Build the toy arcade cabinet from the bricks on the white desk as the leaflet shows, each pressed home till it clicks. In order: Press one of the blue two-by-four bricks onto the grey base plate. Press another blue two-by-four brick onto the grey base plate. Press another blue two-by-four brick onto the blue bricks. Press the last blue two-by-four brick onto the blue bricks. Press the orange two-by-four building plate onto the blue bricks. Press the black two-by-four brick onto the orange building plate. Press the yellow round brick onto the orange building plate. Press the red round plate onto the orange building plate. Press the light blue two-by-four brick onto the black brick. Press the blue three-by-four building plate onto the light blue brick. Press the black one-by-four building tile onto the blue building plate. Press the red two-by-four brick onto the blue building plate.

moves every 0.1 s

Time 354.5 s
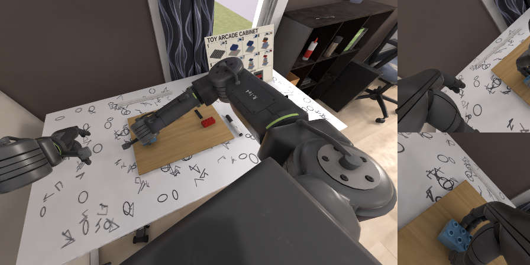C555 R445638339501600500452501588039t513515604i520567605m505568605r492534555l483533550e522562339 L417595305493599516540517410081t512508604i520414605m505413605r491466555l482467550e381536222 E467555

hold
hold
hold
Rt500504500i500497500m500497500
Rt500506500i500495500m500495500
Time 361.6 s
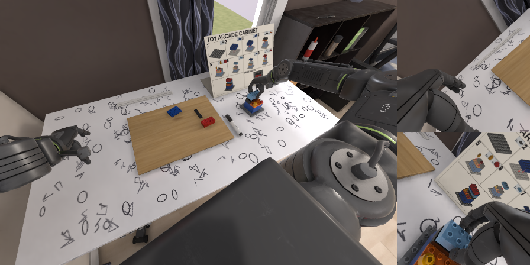C555 R570622397501600498446502584025t513520604i521557605m507558605r492535547l482535543e604553312 L417595305493599516540517410081t512508604i520414605m505413605r491466555l482467550e380535222 E467555

R499500499501499500500
R498501499i497481494m497478490r500501500
hold
hold
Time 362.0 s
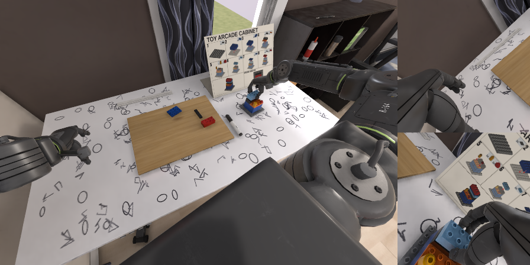C555 R569622397501600499445501584025t513520604i522558605m505558605r492536547l482535543e604553312 L417595305493599516540517410081t512508604i520414605m505413605r491466555l482467550e380535222 E467555

Ri496481493m500480491
hold
hold
R500499499502498501500i496483494m498477490
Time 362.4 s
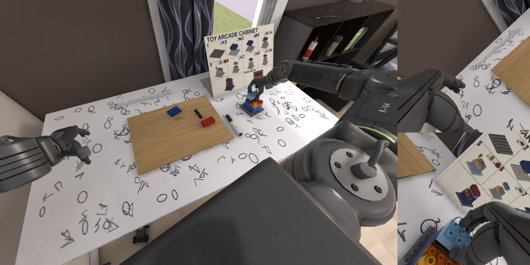C555 R569622397501600499445501584024t513521604i522556605m507559606r492536547l482535543e604553312 L417595305493599516540517410081t512508604i520414605m505413605r491466555l482467550e380535222 E467555

R501500499503496502500
R501500498
hold
hold
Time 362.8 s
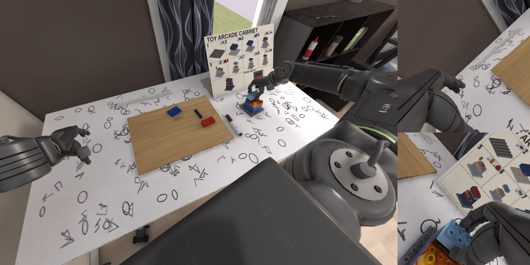C555 R569623397499600501442498582024t513521604i521556605m507559606r492536547l482535543e604553312 L417595305493599516540517410081t512508604i520414605m505413605r491466555l482467550e380535222 E467555

hold
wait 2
R500500499
Rt506538481m498477489
R500502499
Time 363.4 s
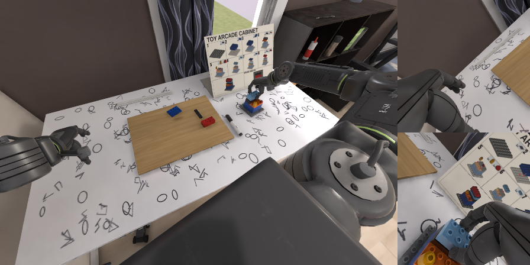C555 R569623397499600501442498582024t515521604i521556605m511558605r492536547l482535543e604553312 L417595305493599516540517410081t512508604i520414605m505413605r491466555l482467550e380535222 E467555

R500503498m496476488
R500503498m493475487
R500504498m497477489
Ri498482493m502480491
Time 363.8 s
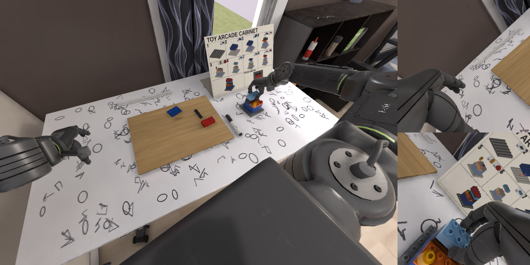C555 R570623397499600502442498582024t516521604i520556605m506558605r492536547l482535543e604553312 L417595305493599516540517410081t512508604i520414605m505413605r491466555l482467550e381535222 E467555

hold
Rt503539481m498479490
hold
hold
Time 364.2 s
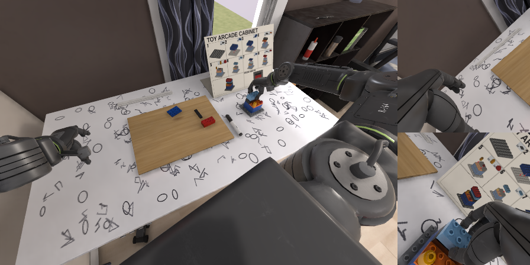C555 R569623397499600502442498581023t515521604i519556605m499557605r492536547l482535543e604553313 L417595305493599516540517410081t512508604i520414605m505413605r491466555l482467550e381535222 E467555

Rt503539481m504481492
hold
R500502499
R500501499
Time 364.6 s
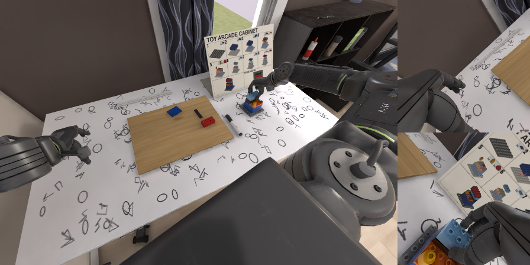C555 R569623397499600502442498582024t515521604i519556605m502558605r492536547l482535543e604553313 L417595305493599516540517410081t512508604i520414605m505413605r491466555l482467550e381535222 E467555

R500499499t502538481m503480491
hold
hold
Rt500538481m499478490
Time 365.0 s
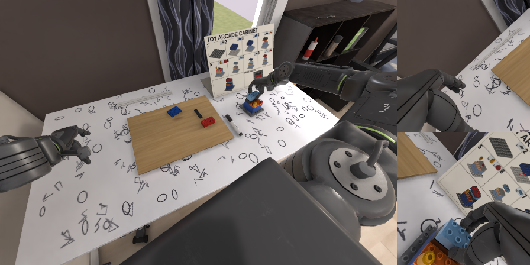C555 R570623397499600501442498582024t515521604i520556605m506558606r492536547l482535543e604553312 L417595305493599516540517410081t512508604i520414605m505413605r491466555l482467550e380535222 E467555

hold
hold
hold
Rt500523492i499491497m499487495
Rt500502500i500499500m500498500
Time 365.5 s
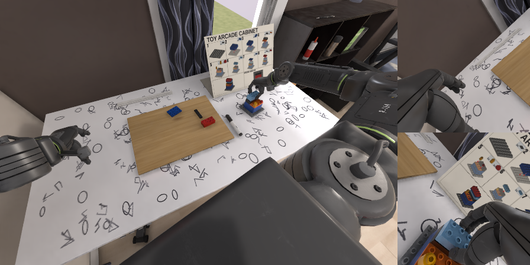C555 R570623397499600501442498582025t514520604i521556605m506559606r492536547l482535543e604553312 L417595305493599516540517410081t512508604i520414605m505413605r491466555l482467550e380535222 E467555

Rt500499500i500501500m500501500
Rt500499500i500501500m500501500
Rt500499500i500502500m500501500
Rt500498500i500502500m500502500
Rt500493500i499508500m500507499r500499502l500499502
